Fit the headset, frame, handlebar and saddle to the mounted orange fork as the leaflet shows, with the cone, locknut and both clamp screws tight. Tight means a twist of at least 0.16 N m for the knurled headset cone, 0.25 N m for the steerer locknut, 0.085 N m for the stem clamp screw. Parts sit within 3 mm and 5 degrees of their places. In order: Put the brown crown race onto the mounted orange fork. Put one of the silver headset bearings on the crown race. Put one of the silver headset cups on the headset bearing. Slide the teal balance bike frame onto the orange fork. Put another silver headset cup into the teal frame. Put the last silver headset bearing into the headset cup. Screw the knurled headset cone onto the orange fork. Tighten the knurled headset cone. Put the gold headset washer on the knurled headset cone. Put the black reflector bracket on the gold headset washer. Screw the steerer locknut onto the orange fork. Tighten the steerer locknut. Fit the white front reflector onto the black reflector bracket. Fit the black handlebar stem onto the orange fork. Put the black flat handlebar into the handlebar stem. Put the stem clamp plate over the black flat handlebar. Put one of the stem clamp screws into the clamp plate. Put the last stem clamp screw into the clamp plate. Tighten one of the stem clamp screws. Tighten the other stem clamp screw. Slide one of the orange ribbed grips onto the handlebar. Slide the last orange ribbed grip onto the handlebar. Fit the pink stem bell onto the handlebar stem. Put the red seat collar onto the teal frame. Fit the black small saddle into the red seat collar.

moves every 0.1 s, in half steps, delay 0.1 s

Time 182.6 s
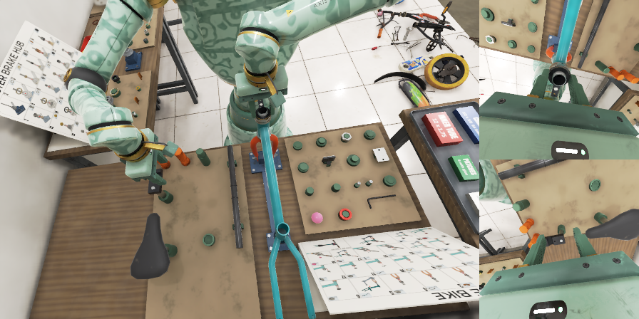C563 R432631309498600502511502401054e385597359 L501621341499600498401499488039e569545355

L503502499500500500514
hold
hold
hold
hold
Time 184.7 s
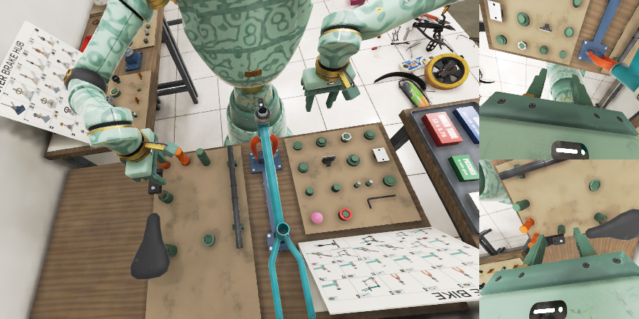C563 R432631309498600502511502401054e385597359 L542633351499600498401499489047e607556374

L570582521
L569580518
L569580518
L567578519
L561568518
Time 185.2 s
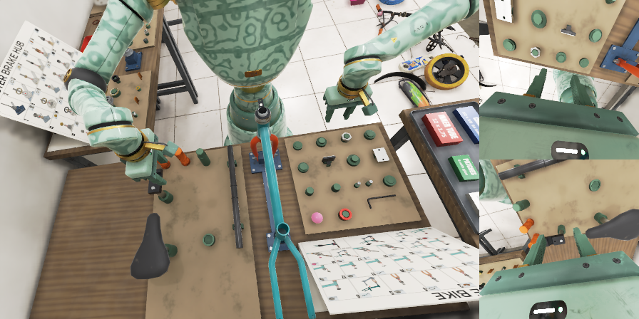C563 R432631309498600502511502401054e385597359 L561655356499600498401499489047e619571388

L555562515
L555566515
L555574515
L544574511
L522564505
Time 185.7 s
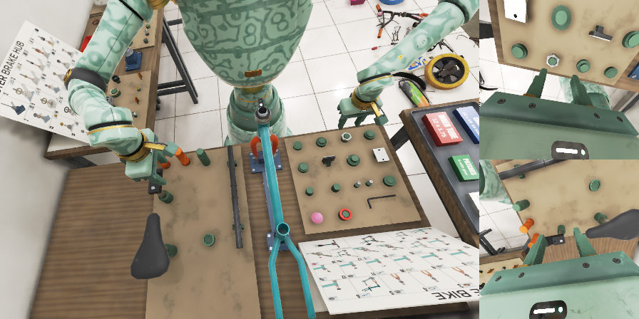C563 R432631309498600502511502401054e385597359 L576674360499600498401499489047e623579398

L506536501
L502512501
hold
hold
hold
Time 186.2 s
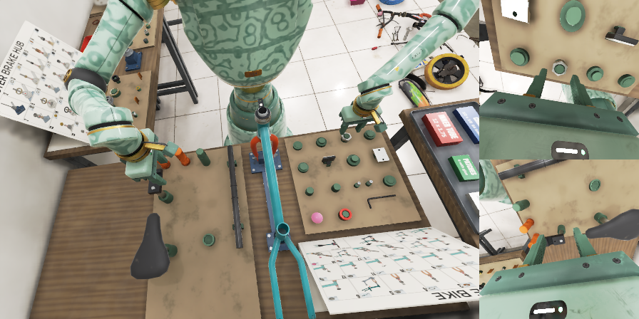C563 R432631309498600502511502401054e385597359 L579683360499600498401499489047e623582397

L498522499
L498542499
L500548500e486520479
L500538500
L500520500
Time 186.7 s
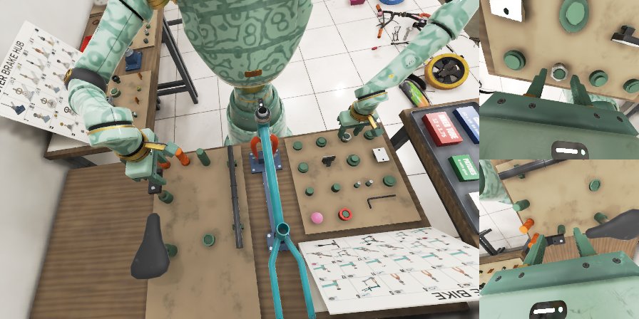C563 R432631309498600502511502401054e385597359 L579690360499600498401499489047e621586395

L499506502500498500500
hold
hold
L500500500500500500460
L500500500500500500460
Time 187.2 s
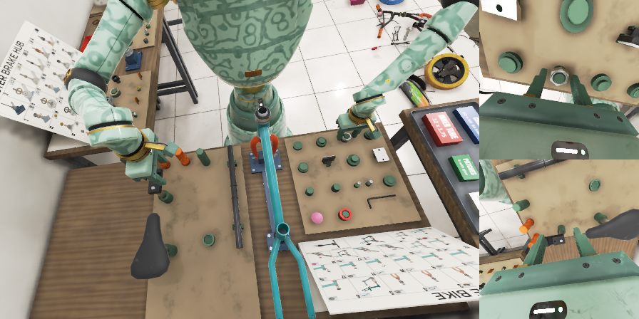C563 R432631309498600502511502401054e385597359 L579692360499600498401499488047e620587393

L500498500500500500465
hold
hold
hold
L500484500
L500466500
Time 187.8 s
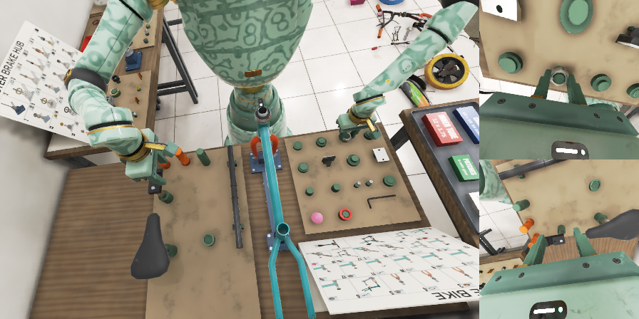C563 R432631309498600502511502401054e385597359 L579692360499600498401499488031e620587393

L500452500
L500450500
L499466502
L499488502500500500500
hold
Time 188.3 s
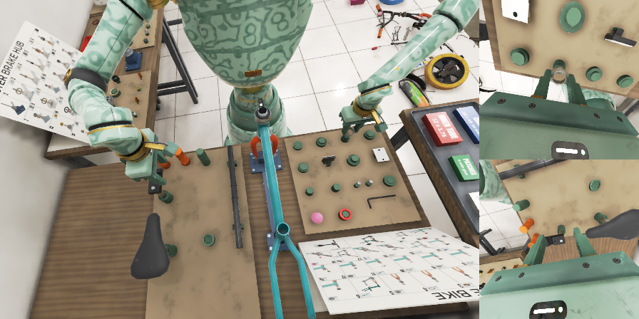C563 R432631309498600502511502401054e385597359 L579682360499600498401499488031e623582397

hold
L480472494498498499500
L458444490496496498500
L446428488495494497500
L444428487496494498500e489474469
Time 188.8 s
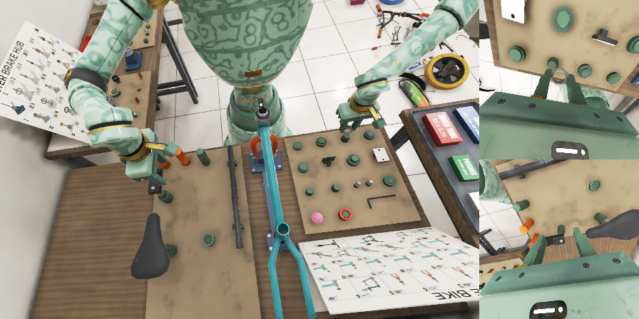C563 R432631309498600502511502401054e385597359 L574675358500600496401500486031e622580396

L444428487496494500500e486470466
L441426487494494499500
L437422487495494497500
L431414485495494497500
L430410484495494497500
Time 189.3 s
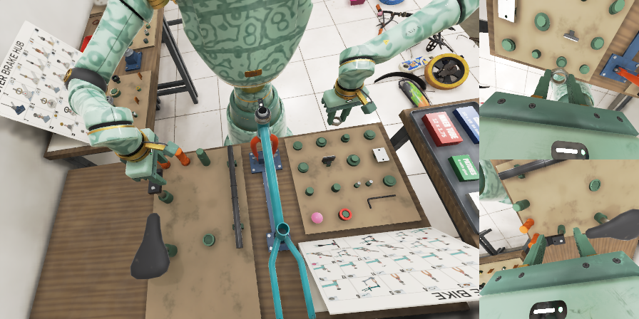C563 R432631309498600502511502401054e385597359 L558655355502600491402500481031e618573387

L430410484494494499500
L430414484494492499500
L426414482494492499500
L424416481494494499500
L422420480494494499500
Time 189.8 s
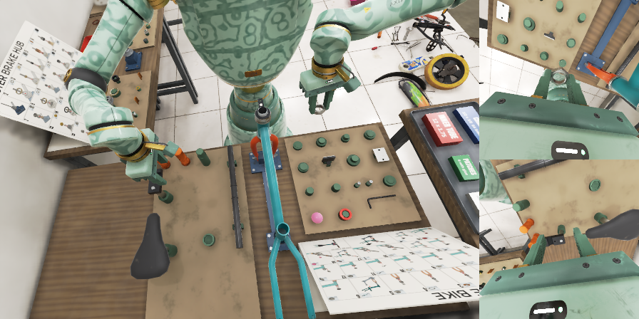C563 R432631309498600502511502401054e385597359 L540632350505599485403501474031e606558372

L420426481494492499500
L415430481494492499500
L420444481496494500500
L425456484496496500500
L419464483495496502500
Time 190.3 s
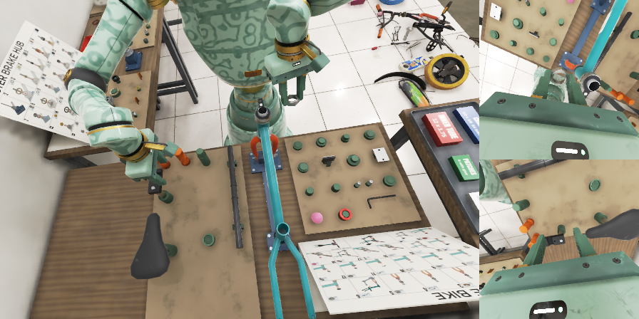C563 R431631309498600502511502401054e385597359 L519614345507598481405501468031e585541362

L411468481493494501500
L427496485
L452522489496498500500
L479524493
hold
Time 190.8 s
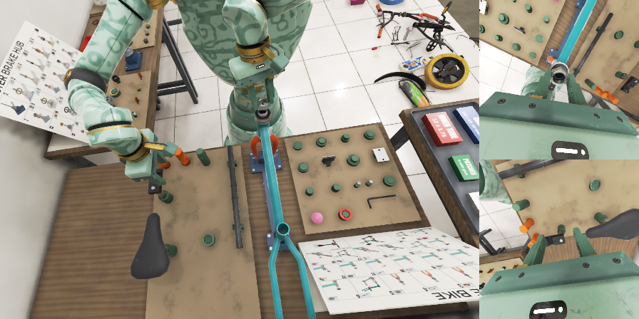C563 R431631309498600502511502401054e385597359 L501613342509597477406500465031e565536358

hold
hold
hold
hold
L499508506
L500516509
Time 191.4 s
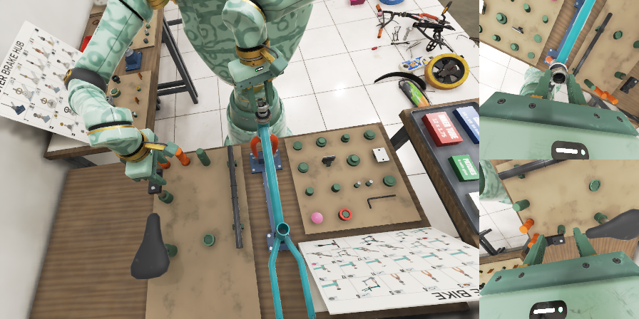C563 R432631309498600502511502401054e385597359 L501613341508597477406499465031e564537357

L499516506
L499508502
L501504498
L503502495502500501500
L503502495511500506500
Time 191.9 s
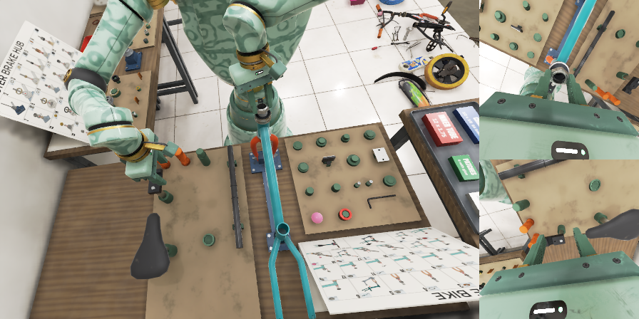C563 R432631309498600502511502401054e385597359 L501617342508597477406500465031e563538356

L501502498522500509500
L501504498528500512500
L503504499526500511500
L502504501517500507500
L501506503
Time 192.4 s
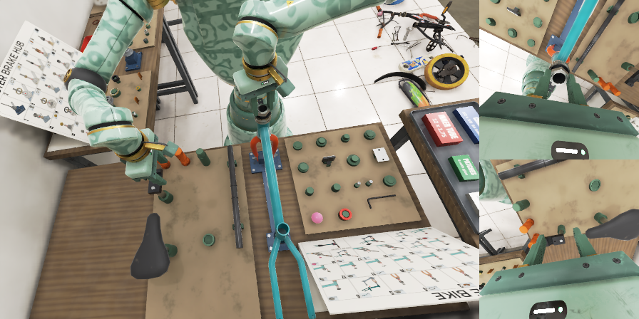C563 R432631309498600502511502401054e385597359 L502618341500600497406499465031e569545355

hold
hold
L501502503498544499500e507524495
L501502503498588499500
L501502503500610500500
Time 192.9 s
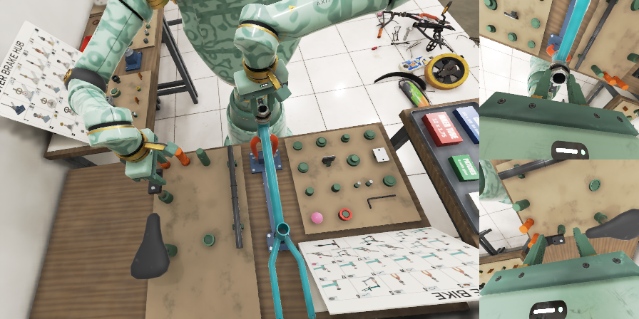C563 R431631309498600502511502401054e385597359 L501618341499600498401499484031e570548355

L501502503500612500500
L501502503500612500500e508550493
L501502503500612500500
L501500503500610500500
L501500503500612500500e502550496
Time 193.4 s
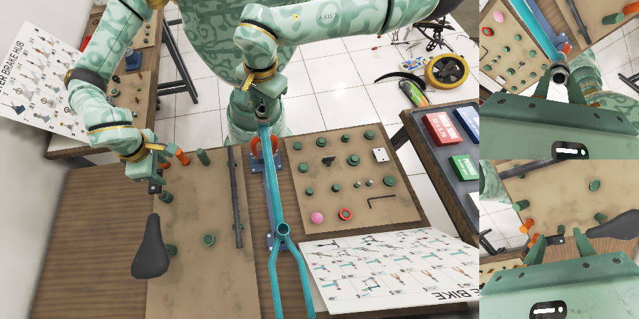C563 R432631309498600502511502401054e385597359 L499618342498600499433499575031e572559353

L501500503500614500500
L501500503500614500500
L501500503500610500500
L501500503500610500500e496548500
L501500503500612500500
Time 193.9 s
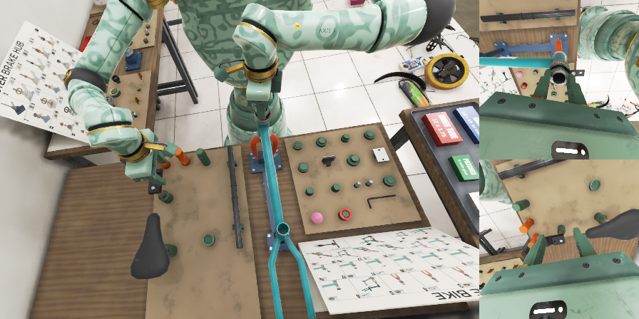C563 R431631309498600502511502401054e385597359 L498618344498600502528499596031e572570352

L501500503500612500500
L501500503500610500500e489546503
L500500504500610500500
L500500504500610500500
R501498503 L501500503500612500500e492524503
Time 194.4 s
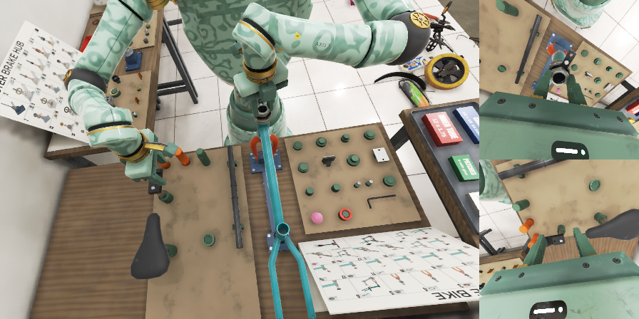C563 R431631308498600502511502401054e385597359 L499619345500600502596499528031e570582353

L501500503500610500500e497508501
L501500503500612500500e500500500
L501500503500612500500e500500500
L501500503500610500500e500500500
L501500503500610500500e497502501
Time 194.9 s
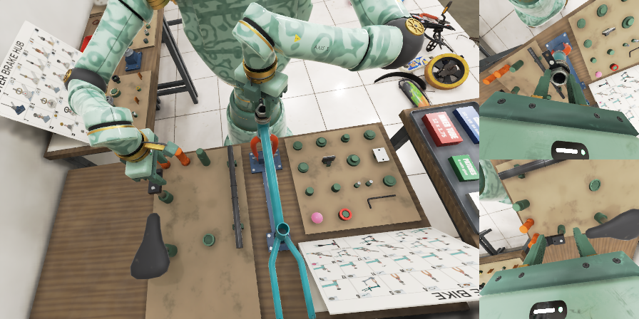C563 R432631309498600502511502401054e384597359 L501619345502600501575499434031e569585353

L501500503500612500500e500500500
L503500504500612500500e502496501
L503500504500604500515
L501500503500566500500
L501500503
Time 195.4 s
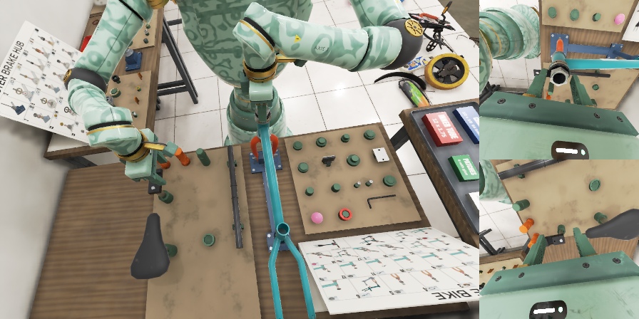C563 R431631309498600502511502401054e385597359 L503619344502600499490499401046e569586353

hold
L500498500501492498500
L499498502501456498500
L499498502500414500500
L502500501500392500500
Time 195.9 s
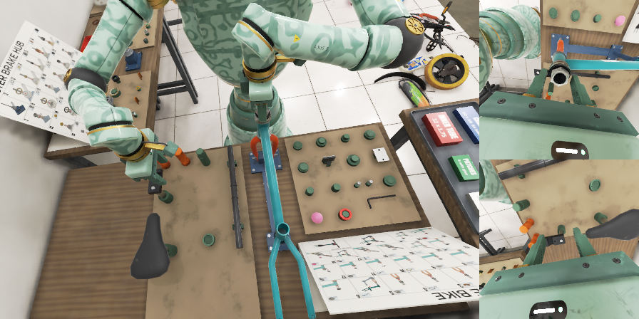C563 R432631309498600502511502401054e385597359 L503619344503600500506499400046e569585353

L502500501500388500500
L499498502500390500500
L499498502500390500500
L502498501500392500500e507462499
L502498501500392500500
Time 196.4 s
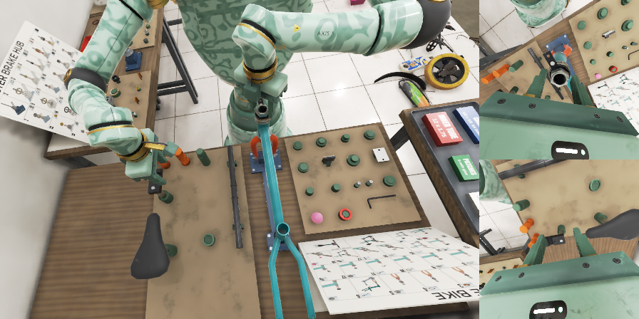C563 R432631309498600502511502401054e385597359 L501619346502600502588499452046e571572352

L500498500500392500500
L500498500498388499500
L499498502498388499500
L499498502500390500500
L499498502500390500500
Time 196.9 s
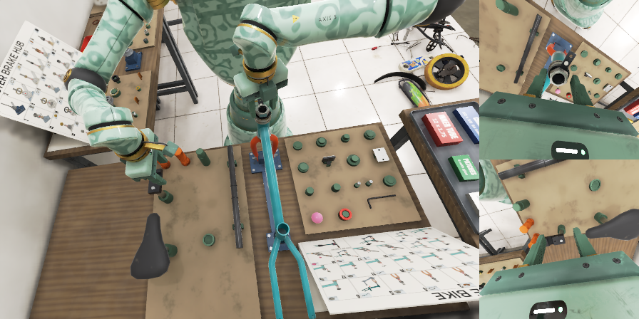C563 R432631309498600502511502401054e384597359 L499619346500600502588499548046e572561353

L500500500500388500500e497462505
L502498501500390500500
L502498501500390500500
L499498502500390500500
L499498502500392500500
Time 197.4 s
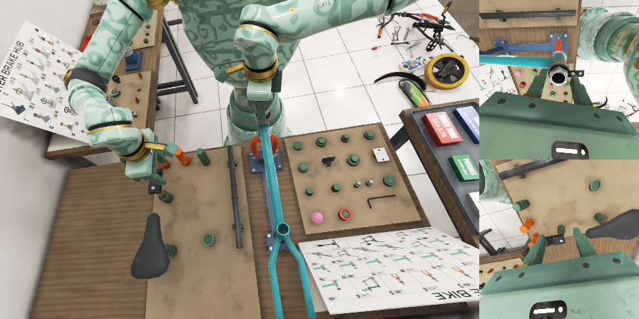C563 R432631309498600502511502401054e384597359 L498619343498600501506499600046e570549354

L499498502500390500500
L502498501500390500500
L500498500499392502500
L499500502500392500500
L501500503500388500500
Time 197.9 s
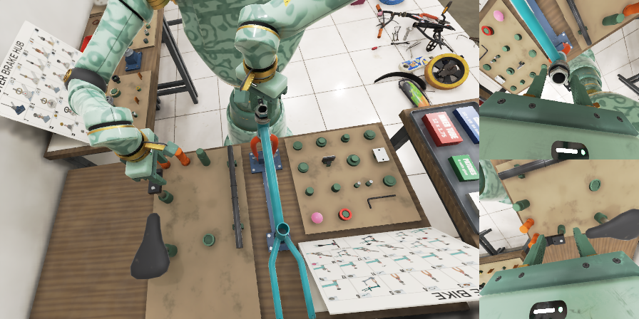C563 R432631309498600502511502401054e384597359 L499619341498600499419499559046e566538357

L502498501500390500500
L500498500500390500500
L500498500500398500500
L500498500499436502500
L500498500499476502500
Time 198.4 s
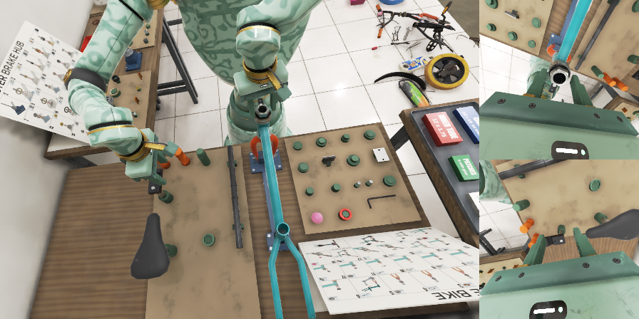C563 R432631309498600502511502401054e384597359 L502619341500600498405499468046e559526362

L502500501500496500500
hold
L499498502500502500460
L499498502500502500460
L502500501500500500466
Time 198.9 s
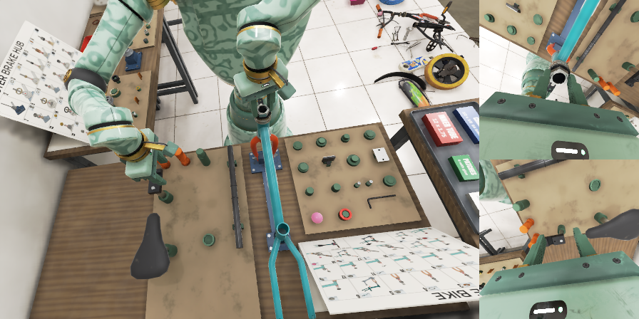C563 R431631309498600502511502401054e384597359 L502619342500600498407499464032e558525363

L501498503500500500500
L501498503500508500500
L501500503500546500500
L501500503500588500500
L501498503500608500500
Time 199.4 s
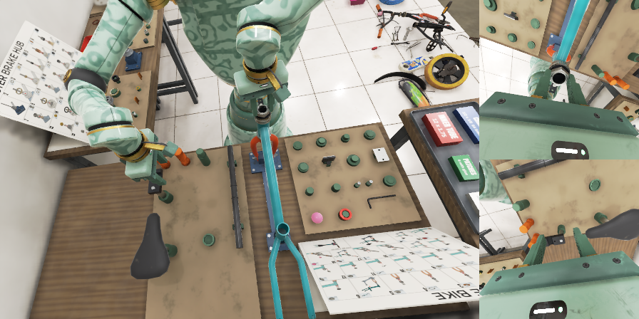C563 R431631309498600502511502401054e384597359 L501619341499600498401499484031e560527362

L501498503500614500500
L501498503500614500500
L501498503500614500500
L499498502500612500500
L499500502500614500500
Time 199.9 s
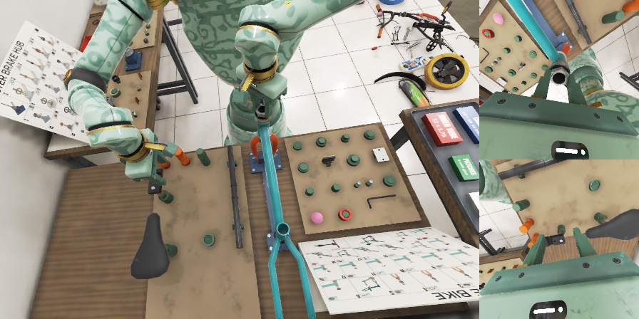C563 R431631309498600502511502401054e384597359 L499619342498600499436499577031e567539357

L499500502500612500500
L501500503500612500500
L501500503500612500500
L501500503500614500500
L501500503500612500500
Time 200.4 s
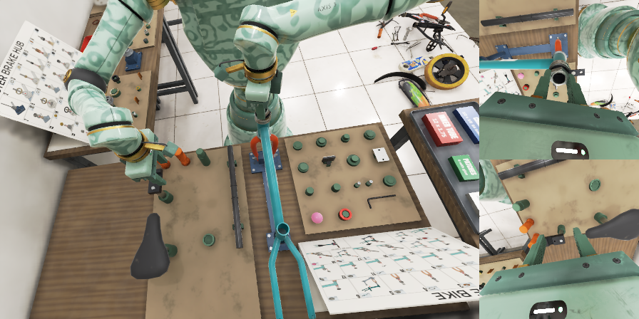C563 R431631309498600502511502401054e384597359 L498619344498600502532499595031e571552354

L501500503500612500500
L500500504500614500500
L500500504500612500500
L500500504500614500500
L500500504500612500500
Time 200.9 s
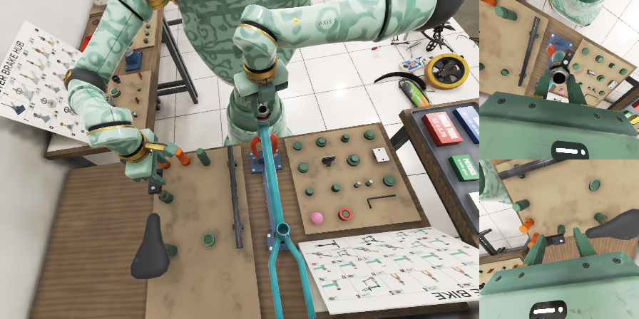C563 R431631309498600502511502401054e384597359 L499619346500600502598499522031e572563352

L500500504500612500500
L500500504500614500500
L501500503500614500500
L501500503500614500500e494550503
L503500504500614500500
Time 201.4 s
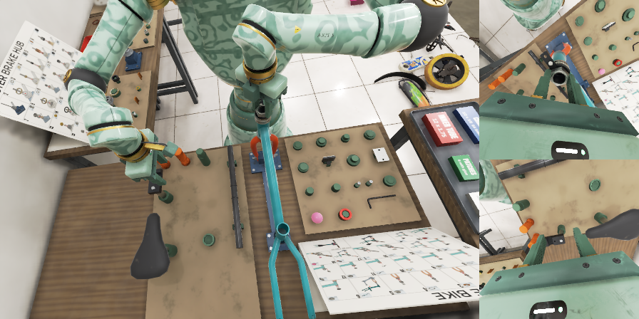C563 R431631309498600502511502401054e384597359 L502619345502600501569499428031e572574352

L503500504500606500515
L503500504500568500500
hold
hold
L497498501500492500500
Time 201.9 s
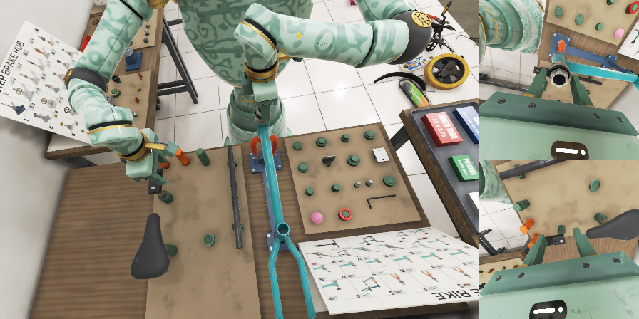C563 R432631309498600502511502401054e385597359 L503619345502600499515499401046e570582353

L499498502500456500500
L499498502500414500500e506472497
L500500500500392500500
L500500500500390500500
L502498501500390500500
